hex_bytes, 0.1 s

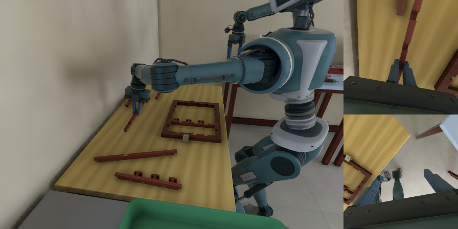R 376 299 1226, 0 100 0, 71 0 70, 110. L -170 479 849, -15 99 2, 98 15 -16, 11. Base. Camera 548, 0 50 86, 100 0 0

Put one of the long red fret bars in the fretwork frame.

8008008008008008000008468C47E27C48127FBFFF800800800
